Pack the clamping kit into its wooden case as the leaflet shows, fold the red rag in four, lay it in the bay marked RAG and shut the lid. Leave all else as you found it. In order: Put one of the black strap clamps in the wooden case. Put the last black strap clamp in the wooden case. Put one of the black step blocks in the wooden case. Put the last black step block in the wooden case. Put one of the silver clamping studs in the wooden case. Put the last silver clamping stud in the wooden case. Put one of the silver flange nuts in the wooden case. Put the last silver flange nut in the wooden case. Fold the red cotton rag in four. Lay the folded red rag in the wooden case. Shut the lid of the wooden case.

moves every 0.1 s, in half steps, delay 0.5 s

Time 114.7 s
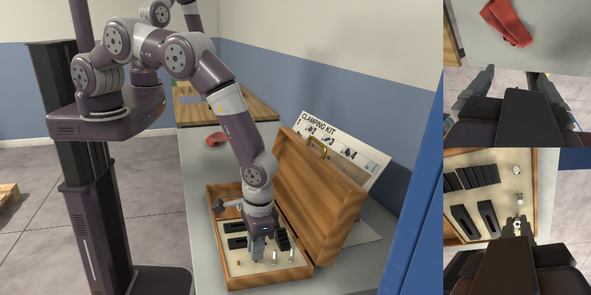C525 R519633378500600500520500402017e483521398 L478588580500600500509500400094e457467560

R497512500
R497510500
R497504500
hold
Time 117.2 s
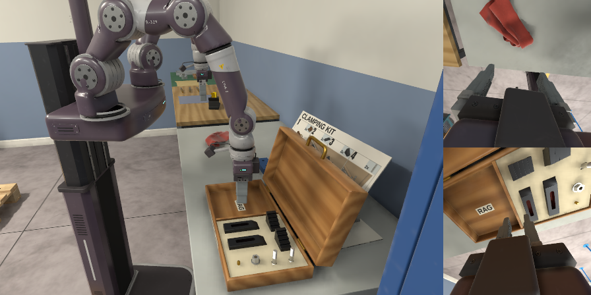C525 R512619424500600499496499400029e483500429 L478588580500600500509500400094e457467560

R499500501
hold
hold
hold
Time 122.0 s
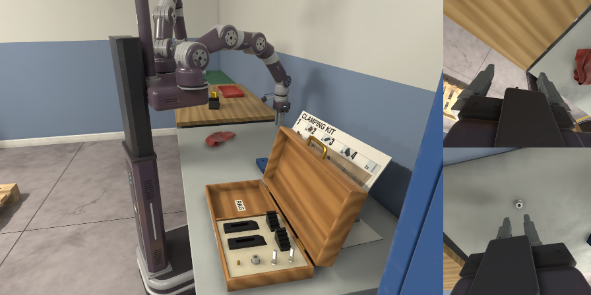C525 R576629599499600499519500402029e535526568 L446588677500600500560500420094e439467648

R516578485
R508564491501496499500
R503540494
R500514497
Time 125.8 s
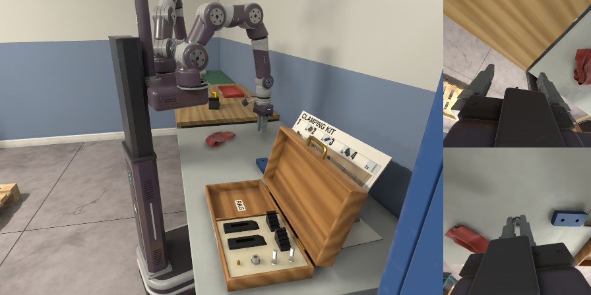C525 R547622561500600500539500408015e528500550 L446588677500600500560500420094e439467649

B466460453
B462456446
B458452440
B455449437
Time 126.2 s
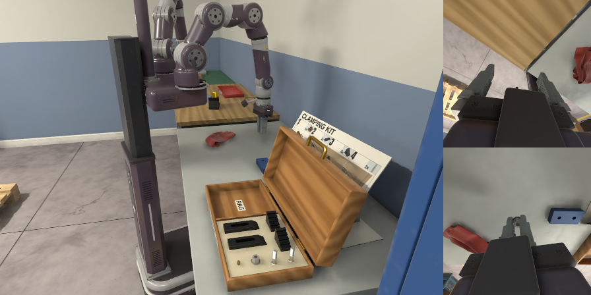C525 R546622552500600500535500406015e526500538 L449588672500600499557499418094e442467640

B454448437
B454448437
B456450438
B459453441
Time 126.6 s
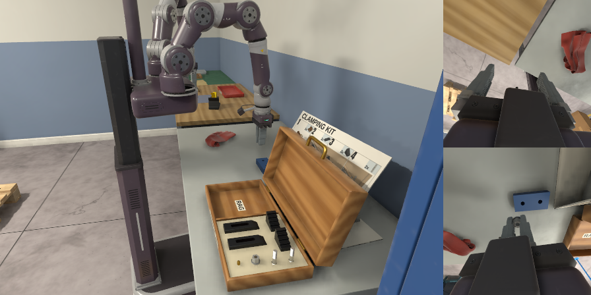C525 R538622514500600500522500402015e515500502 L459588646500600500545500411094e448467616

B464457448
B469463456
B475470465
B482478474
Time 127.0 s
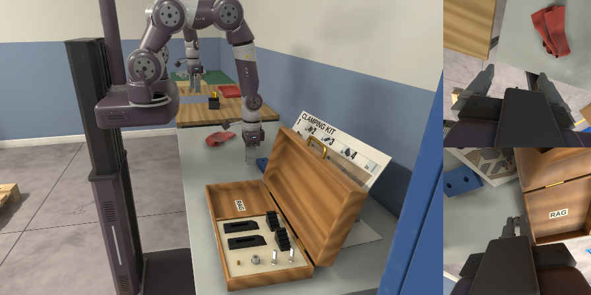C525 R520622469500600500503500400015e496500461 L467588613500600500528500404094e450467586

B489487484
hold
hold
R502498504499500501500
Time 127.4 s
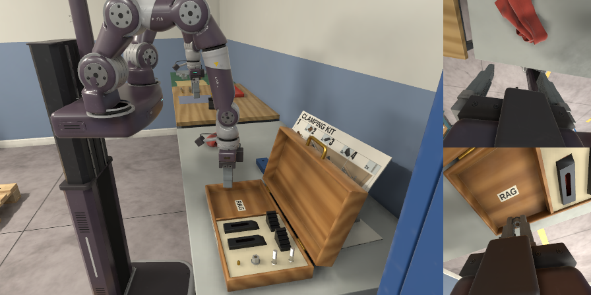C525 R500622436500600501489501401015e477500434 L468587586500600500514500401094e449467564

hold
hold
hold
hold
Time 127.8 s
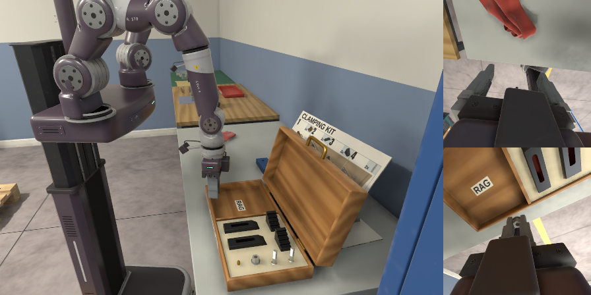C525 R494622428500600500485500401015e473500429 L468588580500600500510500400094e448467560

hold
R500500500
hold
hold
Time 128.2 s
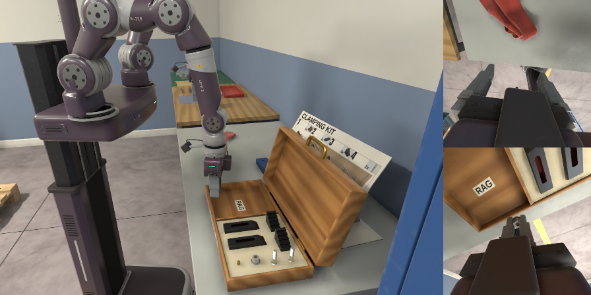C525 R494622428500600500485500401015e473500429 L468588580500600500510500400094e448467560

R506500470500494500500
R519504431501488499500
R528506407501484499500
R532506399499482499500
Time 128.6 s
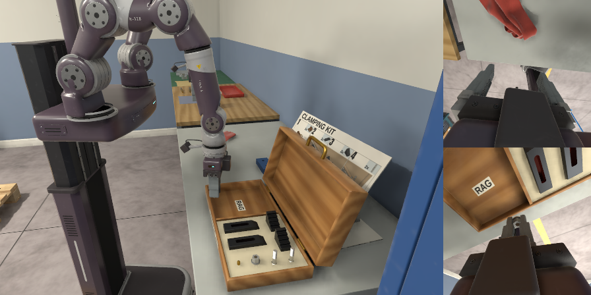C525 R494622428500600500485500401015e473500429 L468588580500600500510500401094e448467560

R532506396499482499500
R530506398499482499500
R530506398499480499500
R530506401499480499500
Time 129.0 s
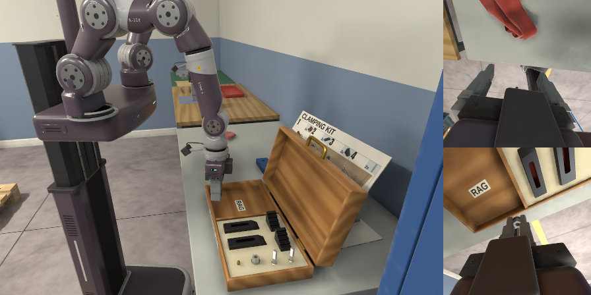C525 R498623417500600501492501400015e474502421 L468588580500600500510500401094e448467560

R529508405499482499500
R527512414497486500500
R517512440497490500500
R509506473
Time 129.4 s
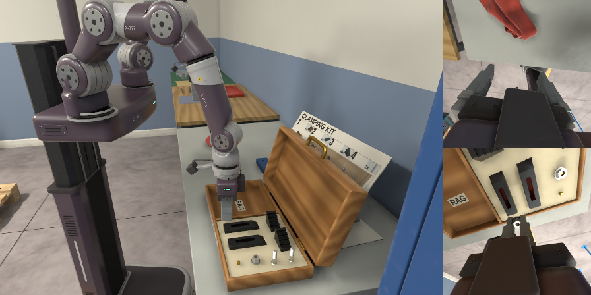C525 R504625399500600501504501400015e474508408 L468588580500600500510500401094e448467560

hold
hold
R497496500
hold
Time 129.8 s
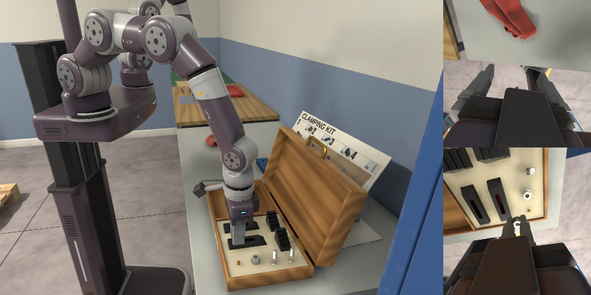C525 R510627380499600501516501401015e474516399 L468588580500600500510500401094e448467560

hold
R494506497
R491516495
R488522492
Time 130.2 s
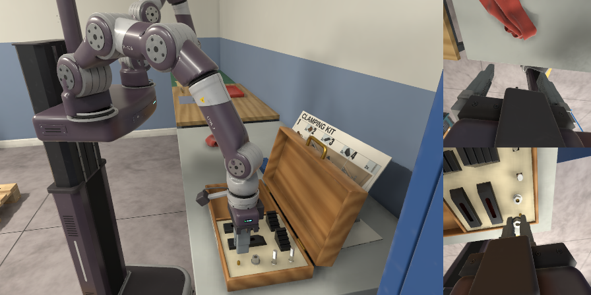C525 R511627378500600500517500401015e474516398 L468588580500600500510500401094e448467560

R487522491
R491518492
R497514497
R501510499
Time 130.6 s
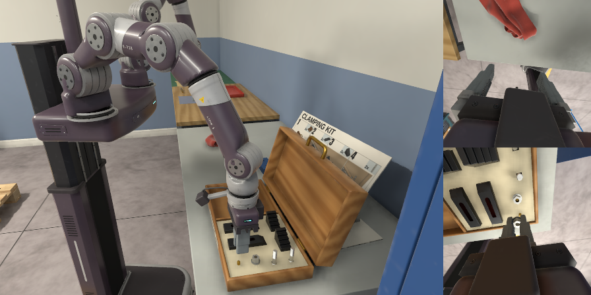C525 R510628378500600500517500401015e474517398 L468588580500600500510500400094e448467560

R503506500
R500506500
R499508501
R497510500
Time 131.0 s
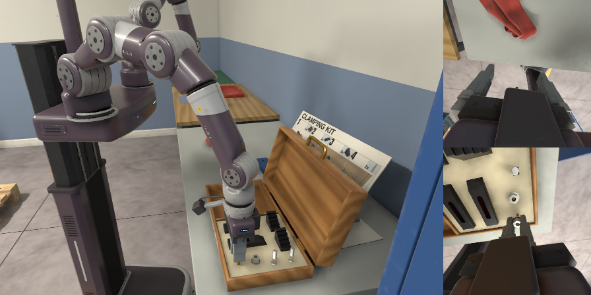C525 R509633376500600500517500401015e474521396 L468588580500600500510500401094e448467560

R494512500
R496508499
hold
hold
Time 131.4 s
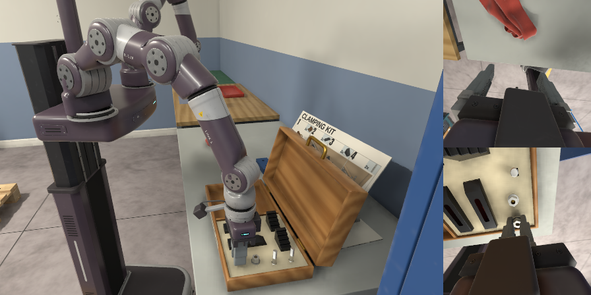C525 R510635376500600500517500401015e475522396 L468588580500600500510500401094e448467560

R496498502500500500515 L497498500500500500460
R496498502500500500514 L497498500500500500460
L497498500500500500460
L499498499500500500477
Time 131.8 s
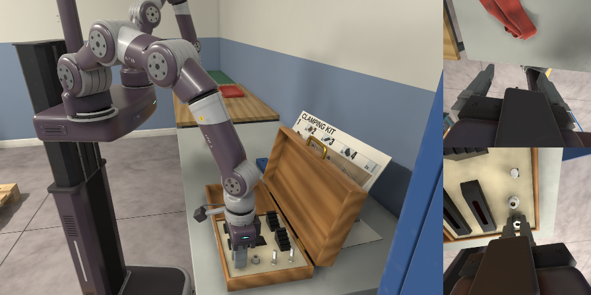C525 R510637376500600500517500401015e475524396 L468588580500600500510500401094e448467560

hold
hold
R499498499 L497500500
R499480499 L508508483500506500500
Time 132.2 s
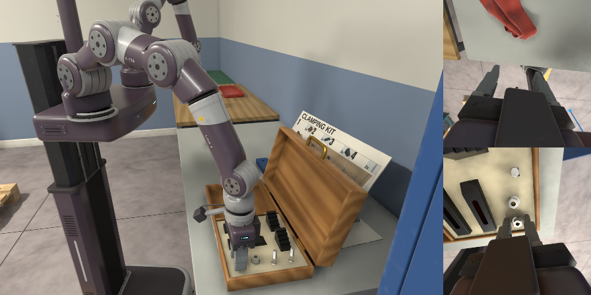C525 R509637376500600500517500401029e475524396 L468588580500600500510500401048e448467560

R499454499 L522520455500516500500
R500436506500494500500 L532526437501522499500
R499436516500488500500 L535528432500524497500
R500454530500478500500 L535528429499524499500
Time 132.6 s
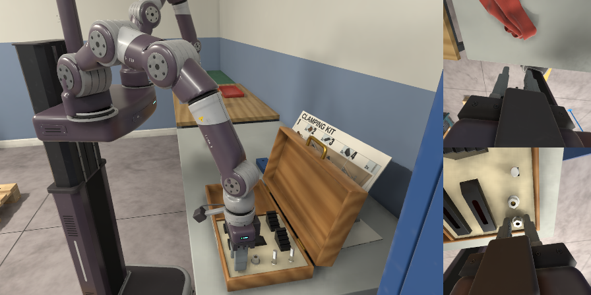C525 R509637376500600500517500401029e475524396 L468588580500600500510500400035e448467559

R499478543501468501500 L533528430499524499500
R500492551501462501500 L536528430499524499500
R500496554501460501500 L536528430499524499500
R501496552501460499500 L533528430499524499500
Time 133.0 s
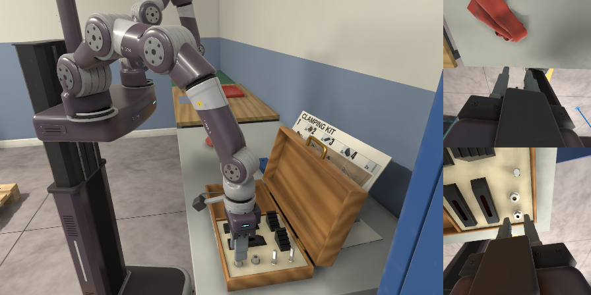C525 R510626377500600499521499402029e473514398 L474593569500600501496501400035e456470556

R501496552501460499500 L535526429499524499500
R500496551500460500500 L536526430499524499500
R498498552501460501500 L536528430499524499500
R500498554501462501500 L535528432499522499500
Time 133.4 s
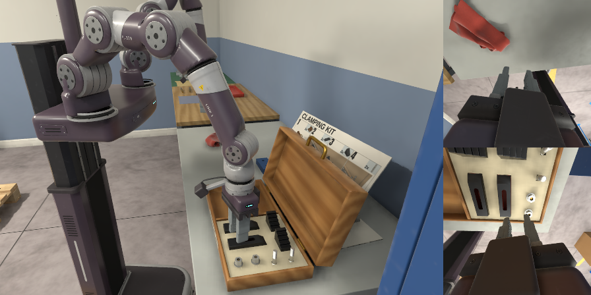C525 R510623387500600500545500411029e474510404 L482599555499600501479500402035e466474548

R501496552500462500500 L535528429499524499500
R500496551501460499500 L533528430499524499500
R498496552503460500500 L533528430499524499500
R500496554501460501500 L535528429499524499500
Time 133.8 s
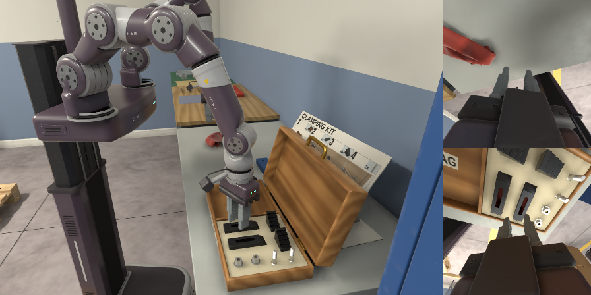C525 R510623398500600500569500428029e476508411 L489605541499600501463500407035e474480538

R501498552500462500500 L533526430499524499500
R501498538501472499500 L524518449499516499500
L510508477
L501500496499502499500
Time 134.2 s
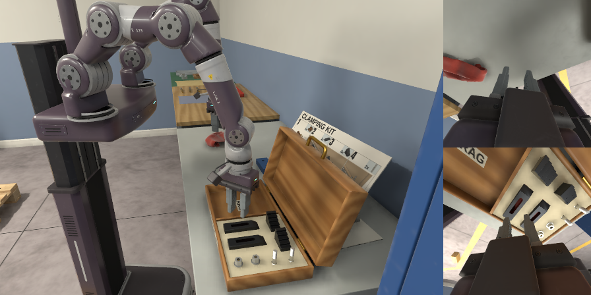C525 R511623411500600500589500453029e477506417 L498612525499600501446500416035e481486527

R497496500500500500500
hold
hold
hold
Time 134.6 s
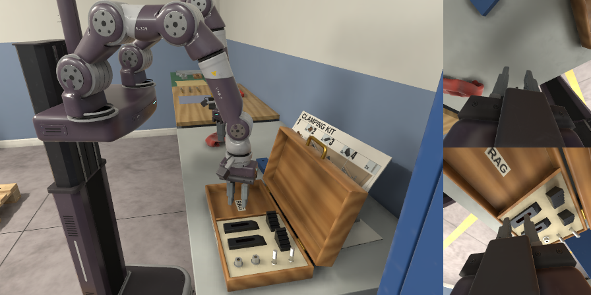C525 R511623417500600500595500468029e477505422 L502615517499600501439500421035e484491519

hold
hold
L496498502
hold
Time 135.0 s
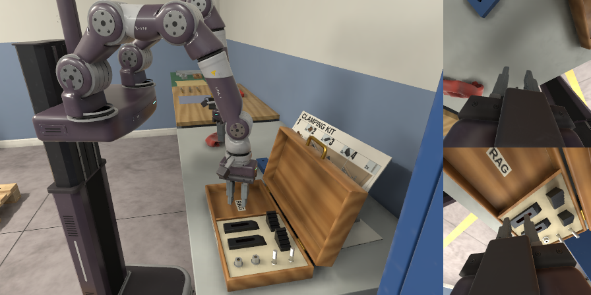C525 R511622417500600500595500468029e477505422 L502615517500600500438500421035e484491519

L497498503
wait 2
B500501501
B500507507
B500518517
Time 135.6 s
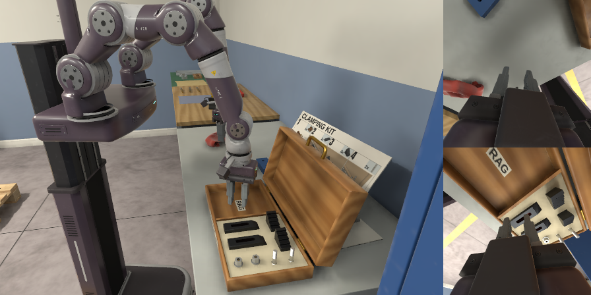C525 R511622417500600500595500468029e477505422 L502615517500600500438500421035e484491520

L497500506499500499500 B500530528
B499540537
B499549546
L497498506 B498557553
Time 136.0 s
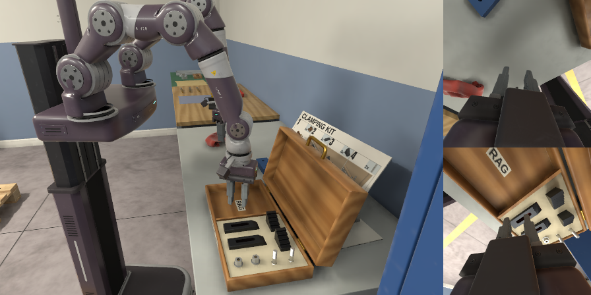C525 R511622417500600500595500469029e478505424 L502615517500600500438500421035e483491521

B497563559
B497566562
B497568565
B497569565
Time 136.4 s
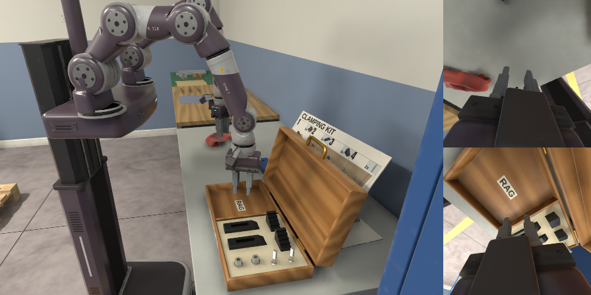C525 R517622441500600500597500477029e484505448 L499615539500600500446500416035e480491546

B497566563
R497498500 B497562558
B498556552
B499547545
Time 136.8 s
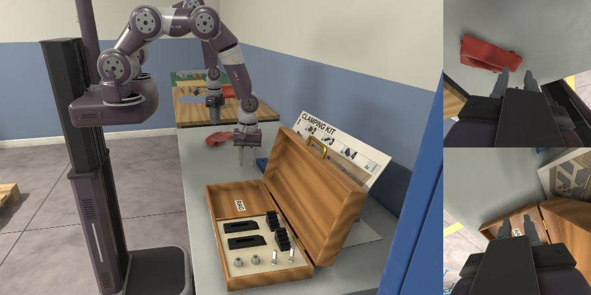C525 R523622488500600500600500494029e489505491 L488615582500600500461500408035e467491586

B499538536
B499528526
B500516515
hold
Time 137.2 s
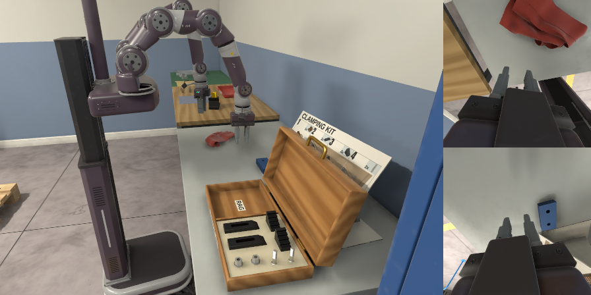C525 R520622538500600500599500512029e486505532 L469615624500600499478500402035e449491622

hold
hold
hold
hold
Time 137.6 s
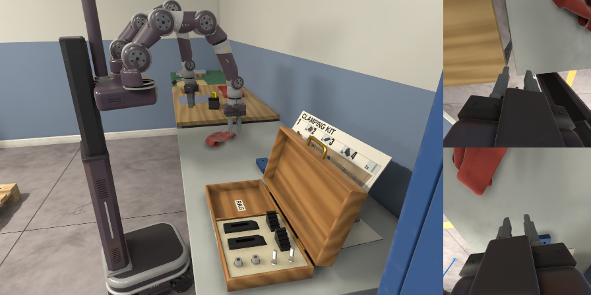C525 R514622564500600500598500522029e483505551 L455615645500600499488500401035e438491637

R503498530500484500506 L529514483500512500500
R514502553500470500500 L563528460500524500500
R520506564500462500500 L581534449500530500500
R520506564500462500500 L584534449500530500500
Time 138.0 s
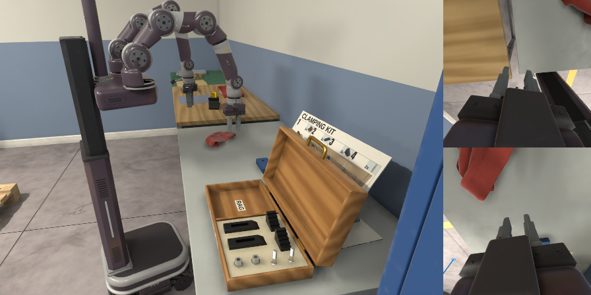C525 R515623563500600500598500522029e483505551 L455615644500600500488500401035e438491638

R517502564501462499500 L581534449499528499500
R517500564501462499500 L578532449500528497500
R517502564501462499500 L577532448500530497500
R519504566501462499500 L578534449499530499500
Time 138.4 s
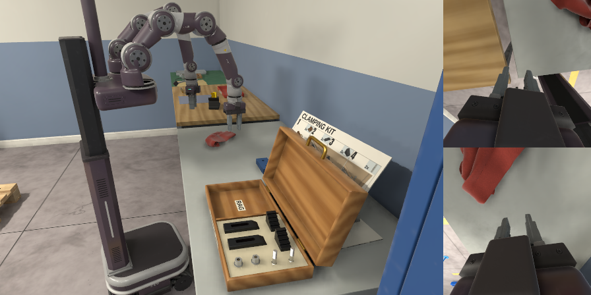C525 R516623571500600500594500535035e483509556 L463619640500600500477500403035e444497632

R519504563503462500500 L577534451499530499500
R517502559501466501500 L574532454500528497500
R509500538500478500500 L547520469500518497500
R502498515 L516506488
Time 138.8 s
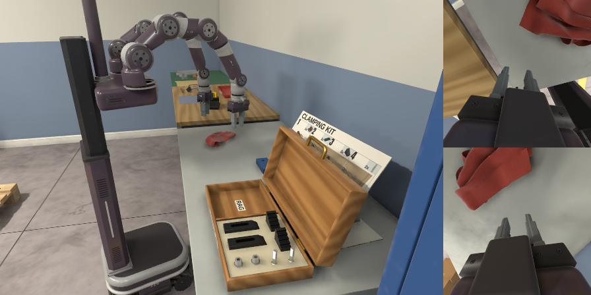C525 R521624585500600499580500560035e483514564 L481626630499600500458500409035e452508623

L501498496
R496498499501500499500
hold
L499498501500500500500
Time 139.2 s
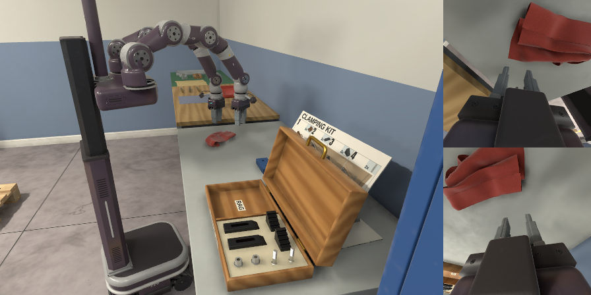C525 R525625597499600499562501578035e483521569 L496634620499600500440500420035e456520617

R499498501
hold
hold
hold
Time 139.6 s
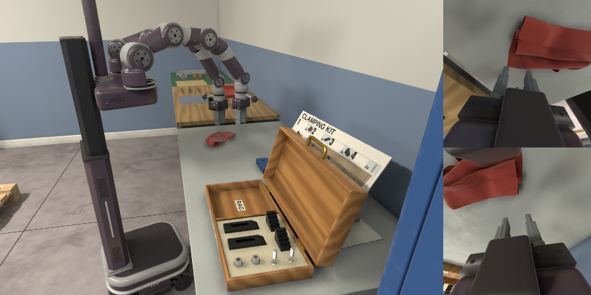C525 R525625598500600500561500579035e483521570 L497634619500600500439500421035e456520617

R496496502
hold
hold
hold
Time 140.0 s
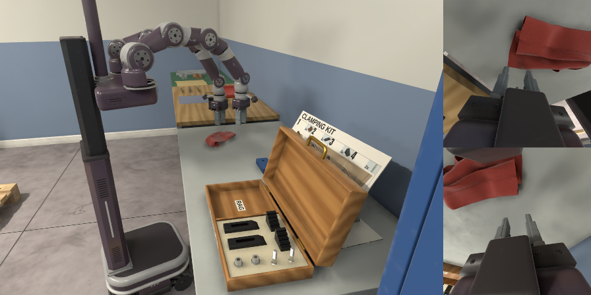C525 R525625598500600500561500579035e483521570 L497634620500600500439500421035e456520617

L502526504
L503552511
L502558513
L503546508
L499536504
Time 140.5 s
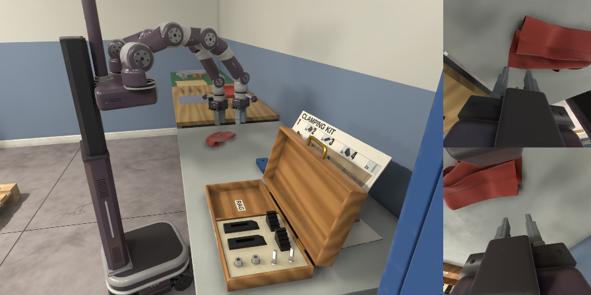C525 R525625599500600500561500579035e483521570 L497634620500600500439500421035e456520617

R496498499 L497526500
L497512500
hold
hold
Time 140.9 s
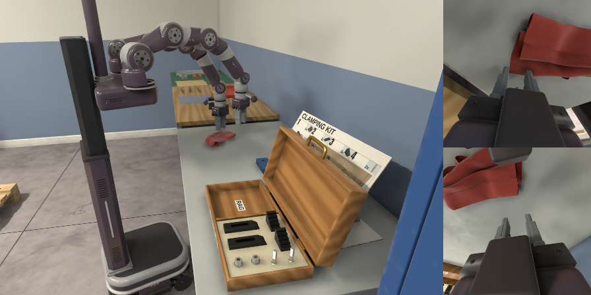C525 R525625599500600500561500579035e483521570 L499644622499600500439499421035e457531618

L497502500500500500465
hold
hold
hold
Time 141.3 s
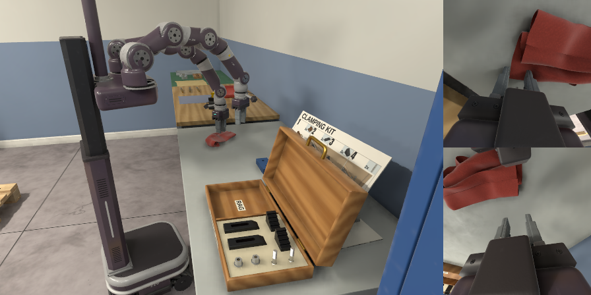C525 R525625599500600500561500579035e483521570 L499647622500600500439500421035e457535619

hold
hold
R493502507 L490482505
R487508515 L485464511
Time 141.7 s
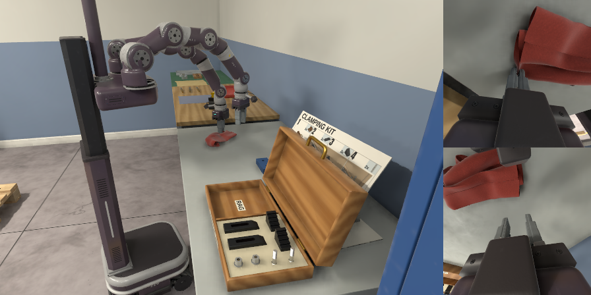C525 R525625599500600500561500579035e483521570 L499648622500600499439499421002e457535619

R481510518 L481454515499500499500
R480510519 L478458515495500493500
R483508519 L474466514488500486500
R483508519 L472474516483500480500
R484510518 L473478521482500478500
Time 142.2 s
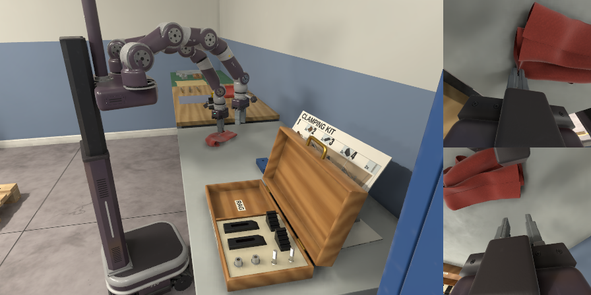C525 R524626600500600500561500579035e482522571 L497644623500600500439500421002e457530619

R485510516 L473480524483500480500
R491504510 L481486515489500485500
R494500503 L489494506
hold
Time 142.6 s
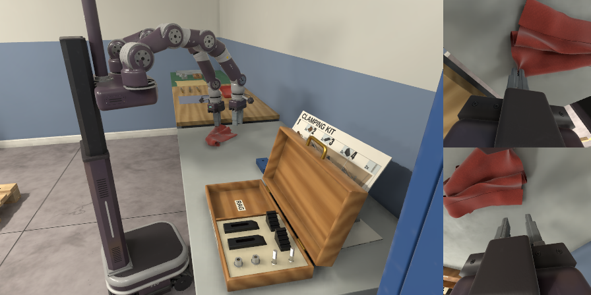C525 R520628604500600500561500579035e481523574 L493637626510599492439500421002e454519625

hold
R499498499
hold
R496500502
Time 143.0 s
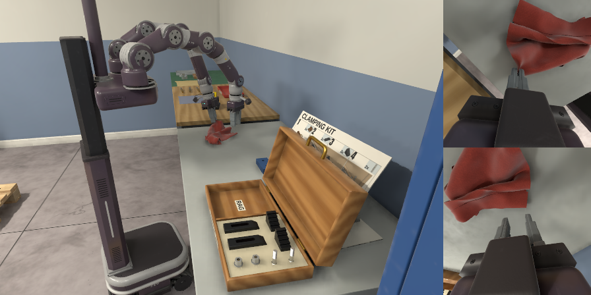C525 R519630607500600500561500579035e480525575 L489635629520597484439500420002e449516631

R492520512501494499500 L499498499
R488544522503490497500
R484558526504488498500
R486556525504488498500
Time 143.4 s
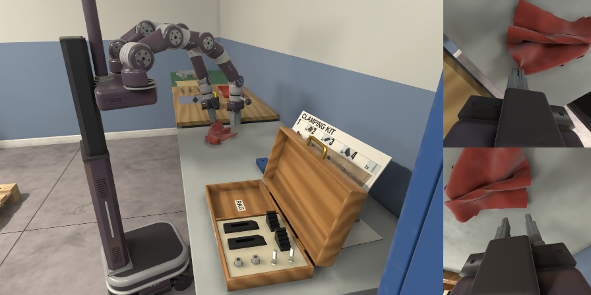C525 R519630607500600500561500579035e480525575 L489635629520597484439500421002e449516631

R489544515
R493530507501496499500
R496524502
R497522497
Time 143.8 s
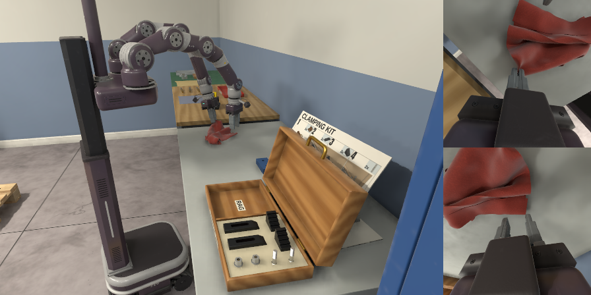C525 R517637611501600501556499583035e479532577 L489635629520597484439500421002e449516631

R499512499
hold
hold
hold
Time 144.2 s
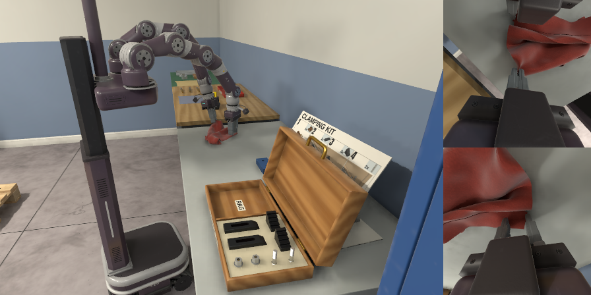C525 R516645613501600502553498585035e478540579 L489635629520597484439500421002e449516631

hold
hold
R497508497501504499500 L484504515504500504500
R497506497501506499500 L469512528509500511500
R499506499500506500500 L462516536512500514500
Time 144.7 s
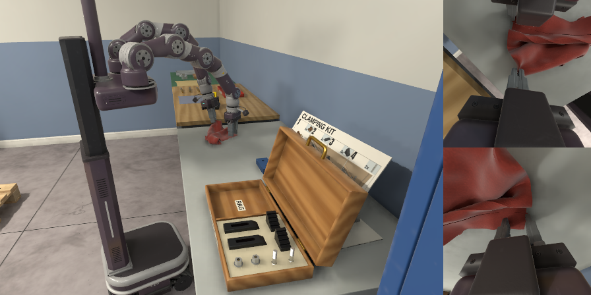C525 R516646613501600502553498585035e478541579 L489635629520597484439500421002e449516631

R499504499500506500500 L461516537512500514500
R497504497500508500500 L461516537511500515500
R497502497501508499500 L461516537511500515500
R497500497501508499500 L461514537512500514500
R497500497500506500500 L464512534512500514500
